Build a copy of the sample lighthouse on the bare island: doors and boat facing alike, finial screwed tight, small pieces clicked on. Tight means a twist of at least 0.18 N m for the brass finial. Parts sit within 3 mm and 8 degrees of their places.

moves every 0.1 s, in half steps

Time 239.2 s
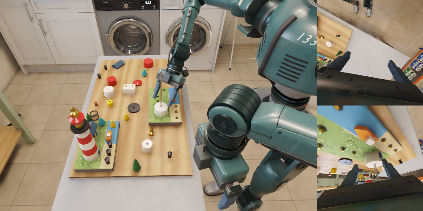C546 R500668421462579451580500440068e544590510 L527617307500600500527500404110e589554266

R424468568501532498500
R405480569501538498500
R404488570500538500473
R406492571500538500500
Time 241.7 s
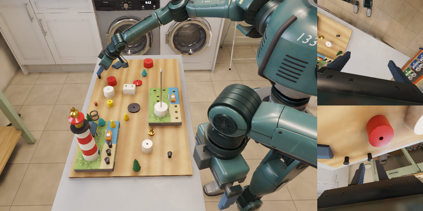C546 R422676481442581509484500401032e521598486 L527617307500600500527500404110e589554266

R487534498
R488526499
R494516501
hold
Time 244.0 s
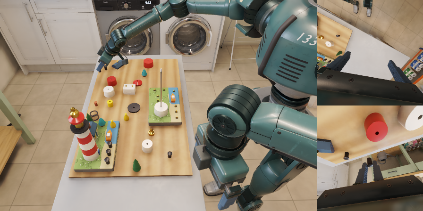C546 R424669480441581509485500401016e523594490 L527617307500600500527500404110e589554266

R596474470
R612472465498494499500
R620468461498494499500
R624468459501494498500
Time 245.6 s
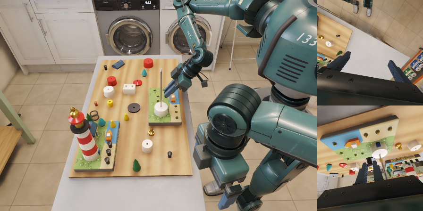C546 R507661419441581499502500400016e525598491 L527617307500600500527500404110e589554266

R559526402500494500500e448562383
R543530430
R525532461
R510524487498498499500
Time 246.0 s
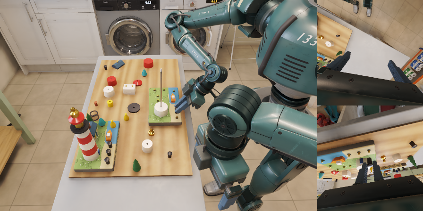C546 R516667404441581497504500400016e518609472 L527617307500600500527500404110e589554266

R502510497
hold
hold
R500510500
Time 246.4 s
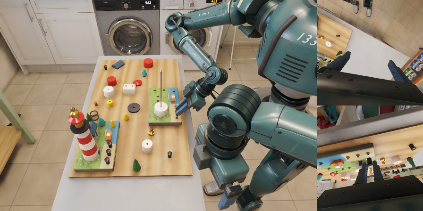C546 R517668403441581496505499400016e518610472 L527617307500600500527500404110e589554266

R500520503
R500524503
R500520500
R500516500
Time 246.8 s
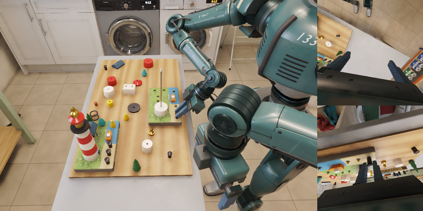C546 R517673404441581496505499400016e519612472 L527617307500600500527500404110e589554266

R500514500
R500510500
hold
R500508500501500498500
hold
R500506500
R500502500
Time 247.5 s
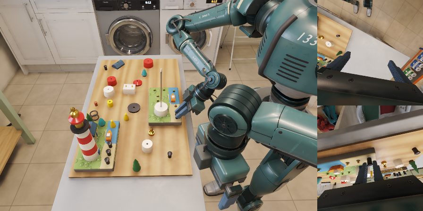C546 R517674404441580496505499400016e519613472 L527617307500600500527500404110e589554266

R500500500
R500498500e495494496
hold
hold
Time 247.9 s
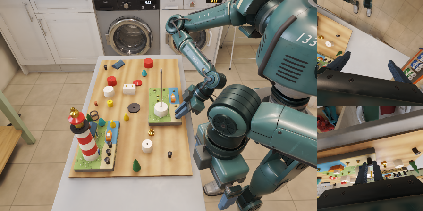C546 R517674404441581496505499400016e519612472 L527617307500600500527500404110e589555266

hold
R500498500502500501515
R500498500502500501509
hold
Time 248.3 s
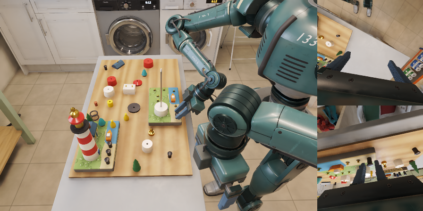C546 R517673404441581497505500400027e519612472 L527617307500600500527500404110e589554266

hold
R503490502
R505472506
R497464530500502500500
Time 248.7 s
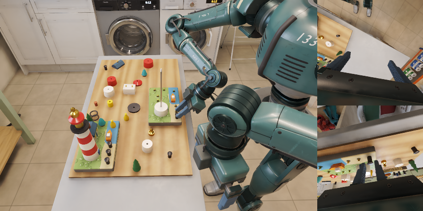C546 R517671404441581497505500400025e518611472 L527617307500600500527500404110e589554266

R482474570500504500500e521456579
R464488601498506499505e544440614
R451496614498506499500e566434625
R441500614500506500500e577438614
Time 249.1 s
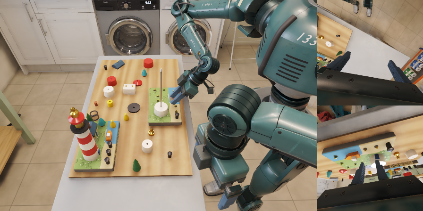C546 R511667422441581498502499400030e527600493 L527617307500600500527500404110e589554266

R432502609500506500500
R424500603501506498500
R415500602500506500500
R413500598500506500504
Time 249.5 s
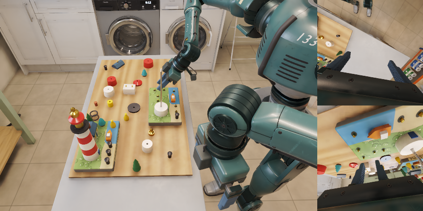C546 R496667444441581501498500400030e543590509 L527617307500600500527500404110e589554266

R412500596500506500500
R411500594500506500500
R411500594500506500497
R411500594500506500500
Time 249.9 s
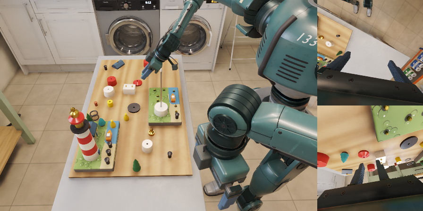C546 R477667465441581503494500400031e550586514 L527617307500600500527500404110e589554266

R410500592500506500500
R406500587500506500500e477494490
R402500583500506500500
R396502577502506501500
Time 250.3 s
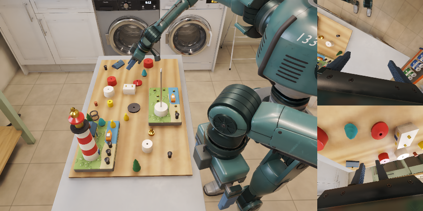C546 R457667483442581506489499401031e546586512 L527617307500600500527500404110e589555266

R394508570500506500500
R394512557500506500500
R397516547500506500500
R416522532
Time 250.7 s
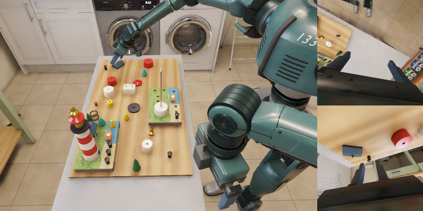C546 R435670497442581508485499401031e532589501 L527617307500600500527500404110e589554266

R447530517
R472528507
R492518501
hold
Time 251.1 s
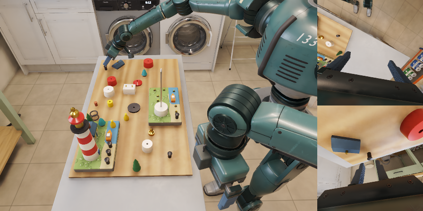C546 R428674499442581509484500401031e526595494 L527617307500600500527500404110e589555266

hold
hold
hold
R496514499
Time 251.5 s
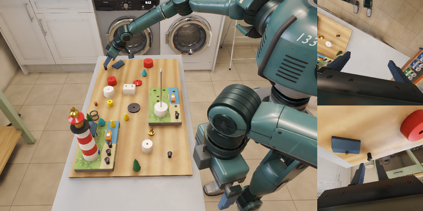C546 R428674499442581509484500401031e526595494 L527617307500600500527500404110e589555266

R490528500
R487532498
R490526500
R494516501
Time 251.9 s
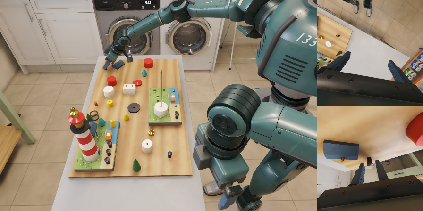C546 R426680499442581509484500401031e524600489 L527617307500600500527500404110e589555266

hold
hold
R500500500500500500468
hold
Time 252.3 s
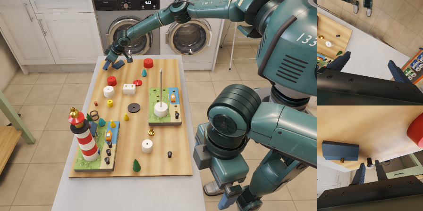C546 R425681499442581509484500401024e523601488 L527617307500600500527500404110e589555266

hold
hold
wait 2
R500496500
R500484500
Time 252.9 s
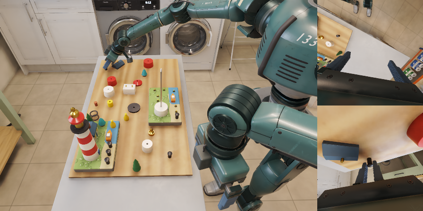C546 R425680499442581509484500401016e523601488 L527617307500600500527500404110e589555266

R500468500
R502452501e506462522
R500446500
R500464500
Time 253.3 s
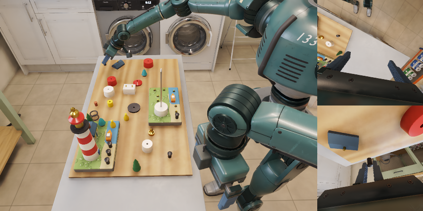C546 R425672499442581509484500401016e525594492 L527617307500600500527500404110e589554266

R500488500
hold
hold
R512492487500494500500
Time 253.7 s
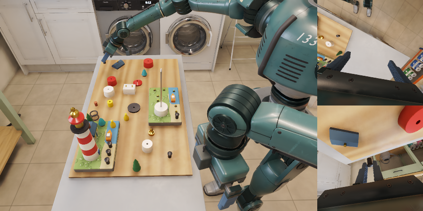C546 R426670499442581509485500401016e525593493 L527617307500600500527500404110e589554266

R529480472500484500500
R549468452500470500500
R564462436500460500500
R572462424500454500500
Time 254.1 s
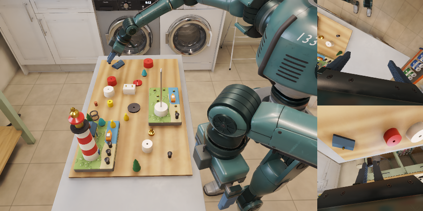C546 R436663488441581496507500400016e533588502 L527617307500600500527500404110e589554266

R579468419498450499500
R584474416498448499500
R584480416498448499500
R585486414498448499500
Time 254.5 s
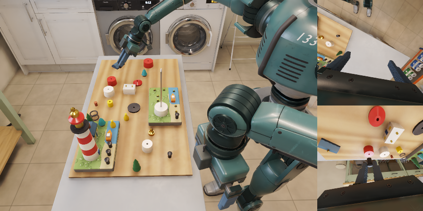C546 R453658471446581476542500409016e545585511 L527617307500600500527500404110e589554266

R587494415500448500500
R588498414500448500500
R588500414498448499500
R587500415498448499500
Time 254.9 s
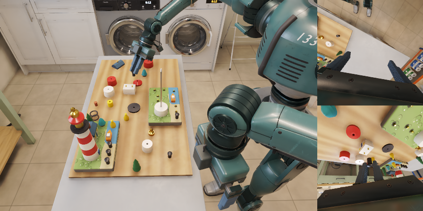C546 R471657453459581458571500430016e551584514 L527617307500600500527500404110e589554266

R588500416498448499500
R590502418498448499500
R589502419500448500500
R589506419500448500500e483498492 Le500500500
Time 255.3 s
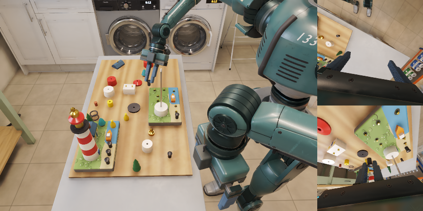C546 R489658436476581446592501461016e551584515 L527617307500600500527500404110e589554266

R590508421500448500500
R588512424498448499500
R590518425500450497500
R583524427500452500500
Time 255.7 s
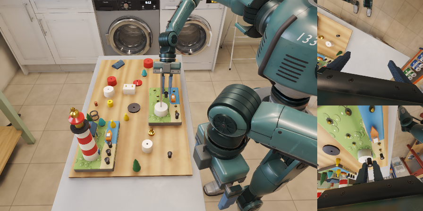C546 R508661420498581441600500496016e545585511 L527617307500600500527500404110e589554266

R573530437500458500500
R553536457500470500500e461512473
R528536476500484500500
R510524490
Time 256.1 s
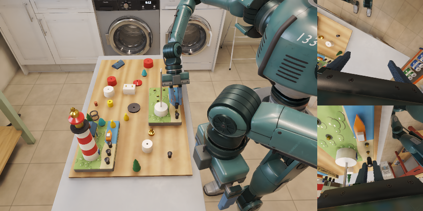C546 R517668412509581442599500515016e537588506 L527617307500600500527500404110e589554266

hold
R500500500500500500500
hold
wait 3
R499510502
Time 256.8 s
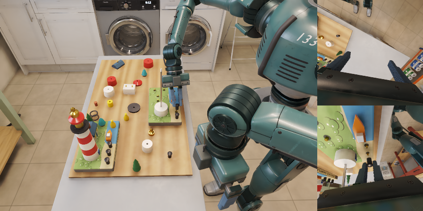C546 R517668412509581442599500515016e537589505 L527617307500600500527500404110e589554266

R498520503
R498522503
R497518500
R500516500
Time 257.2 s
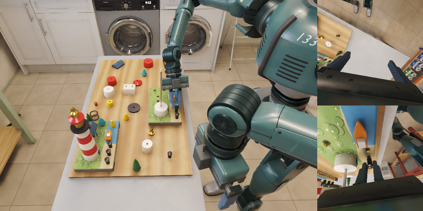C546 R517672412509581442599500515016e536590504 L527617307500600500527500404110e589554266

R500516500
hold
R500506500
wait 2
R500502500
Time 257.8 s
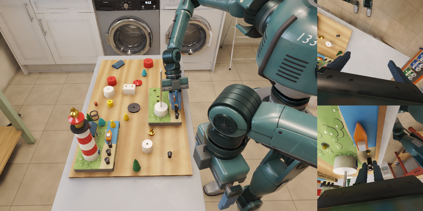C546 R517673412509581441599500515016e535591504 L527617307500600500527500404110e589554266

R500498500
hold
hold
hold
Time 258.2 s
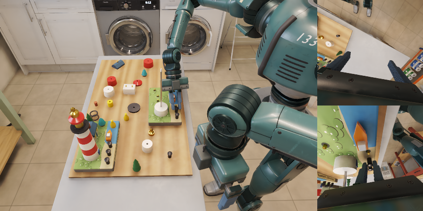C546 R517673412509581442599500515016e535591504 L527617307500600500527500404110e589554266

R500498500500500500515
R500498500500500500509
hold
hold
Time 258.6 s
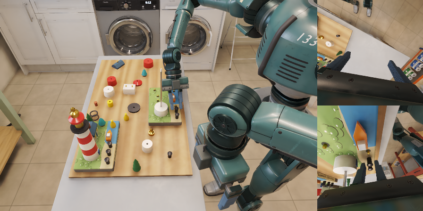C546 R517673412509581442599500515025e536591504 L527617307500600500527500404110e589554266

R499490502
R500472503500502500500
R505462486500508500500
R517464458500518500500
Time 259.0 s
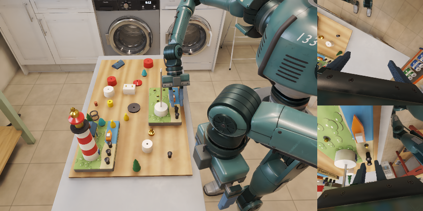C546 R517668410506581441599500511025e537589505 L527617307500600500527500404110e589554266

R523474427502526501505
R525482408502530501500e453530452
R515490401500534500506
R500498397498536499500
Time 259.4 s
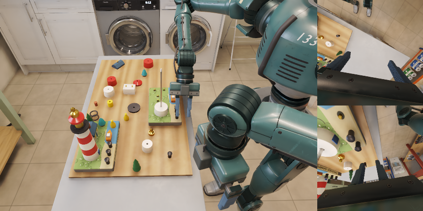C546 R521664391494581442599500490031e528595496 L527617307500600500527500404110e589554266

R482508398497538500500
R464516402499536502500
R455526408499534502500
R452532418500530500500
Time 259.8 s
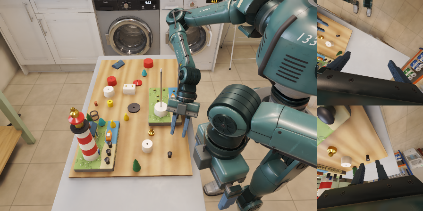C546 R514668371480581444594500466031e519607477 L527617307500600500527500404110e589554266

R461536435500522500500
R473534459500512500500
R486528482500506500500
R495514494
